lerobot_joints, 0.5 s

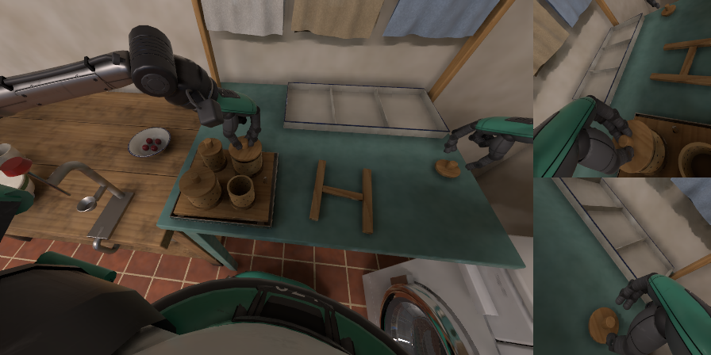R joints 74 78 -75 96 95 -49 -17, 522 -367 59, 0 -1 -100, 86 50 0, 42, tips 15 18 124, 24 75 126, 7 76 125, -10 40 66, -22 39 60. L joints 79 75 -72 137 73 -61 27, 392 148 120, 0 1 -100, -79 61 1, 10, tips 14 -32 124, 23 -57 125, 6 -56 125, -10 -43 56, -22 -42 51. Torso joints 281. Base. Head 14 52. Camera 109 19 433, 53 15 -83, 25 -97 -2
{"right_j1.pos": 73.6, "right_j2.pos": 78.2, "right_j3.pos": -74.6, "right_j4.pos": 96.0, "right_j5.pos": 94.9, "right_j6.pos": -49.2, "right_j7.pos": -16.8, "right_grip.pos": 44, "right_thumb_x.pos": 14.7, "right_thumb_y.pos": 18.0, "right_thumb_z.pos": 124.3, "right_index_x.pos": 23.7, "right_index_y.pos": 75.2, "right_index_z.pos": 125.5, "right_middle_x.pos": 6.7, "right_middle_y.pos": 75.6, "right_middle_z.pos": 125.1, "right_ring_x.pos": -9.8, "right_ring_y.pos": 40.0, "right_ring_z.pos": 66.0, "right_little_x.pos": -21.6, "right_little_y.pos": 38.8, "right_little_z.pos": 59.6, "left_j1.pos": 78.8, "left_j2.pos": 74.8, "left_j3.pos": -72.2, "left_j4.pos": 136.9, "left_j5.pos": 72.7, "left_j6.pos": -61.4, "left_j7.pos": 27.0, "left_grip.pos": 10, "left_thumb_x.pos": 14.1, "left_thumb_y.pos": -31.6, "left_thumb_z.pos": 124.5, "left_index_x.pos": 23.1, "left_index_y.pos": -56.8, "left_index_z.pos": 125.4, "left_middle_x.pos": 5.7, "left_middle_y.pos": -56.0, "left_middle_z.pos": 125.3, "left_ring_x.pos": -10.1, "left_ring_y.pos": -42.8, "left_ring_z.pos": 55.6, "left_little_x.pos": -22.0, "left_little_y.pos": -42.2, "left_little_z.pos": 50.8, "t1.pos": 280.9, "forward.pos": 0.0, "left.pos": 0.0, "turn_left.pos": 0.0, "pan.pos": 14.3, "tilt.pos": 51.6}

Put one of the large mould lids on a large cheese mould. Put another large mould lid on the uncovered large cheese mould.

{"right_j1.pos": 73.6, "right_j2.pos": 78.2, "right_j3.pos": -74.6, "right_j4.pos": 96.0, "right_j5.pos": 94.9, "right_j6.pos": -49.2, "right_j7.pos": -16.9, "right_grip.pos": 44, "right_thumb_x.pos": 14.8, "right_thumb_y.pos": 17.8, "right_thumb_z.pos": 124.4, "right_index_x.pos": 23.6, "right_index_y.pos": 75.1, "right_index_z.pos": 125.6, "right_middle_x.pos": 6.7, "right_middle_y.pos": 75.6, "right_middle_z.pos": 125.1, "right_ring_x.pos": -9.9, "right_ring_y.pos": 40.1, "right_ring_z.pos": 65.7, "right_little_x.pos": -21.2, "right_little_y.pos": 39.3, "right_little_z.pos": 59.3, "left_j1.pos": 77.9, "left_j2.pos": 74.9, "left_j3.pos": -72.8, "left_j4.pos": 137.0, "left_j5.pos": 71.3, "left_j6.pos": -60.5, "left_j7.pos": 27.3, "left_grip.pos": 0, "left_thumb_x.pos": 15.5, "left_thumb_y.pos": -44.6, "left_thumb_z.pos": 120.5, "left_index_x.pos": 21.6, "left_index_y.pos": -47.8, "left_index_z.pos": 122.7, "left_middle_x.pos": 5.6, "left_middle_y.pos": -52.0, "left_middle_z.pos": 123.9, "left_ring_x.pos": -10.3, "left_ring_y.pos": -43.0, "left_ring_z.pos": 55.4, "left_little_x.pos": -21.5, "left_little_y.pos": -41.8, "left_little_z.pos": 51.1, "t1.pos": 280.9, "forward.pos": 0.1, "left.pos": -0.1, "turn_left.pos": 0.0, "pan.pos": 14.3, "tilt.pos": 51.5}
